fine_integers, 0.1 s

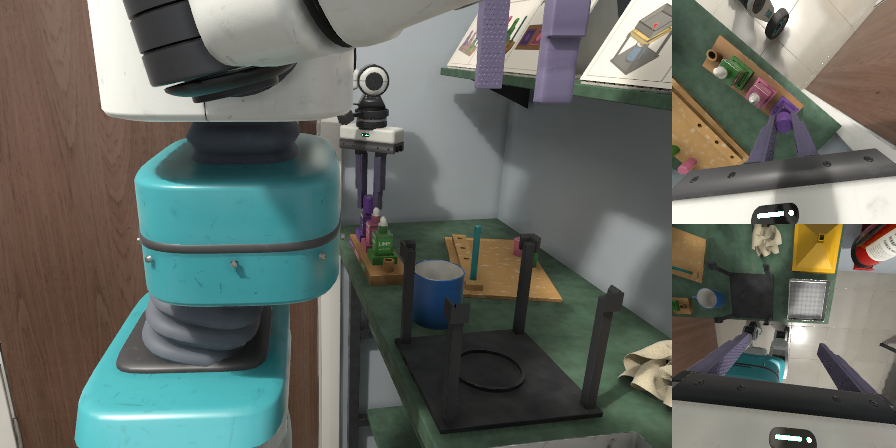R 277 -127 400, 0 0 -100, 0 -100 0, 128. L 242 534 102, 0 0 -100, -80 60 0, 27. Base. Camera 101 -575 427, 6 95 -32, 100 -6 1
27722,-12652,40039,-31414,-3,-4,12800,24197,53379,10169,-14045,28054,14,2691,0,0,0

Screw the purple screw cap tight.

27741,-12620,40037,-31418,-3,-1,12800,24196,53380,9969,-11163,29320,8,1867,-3,-1,-1
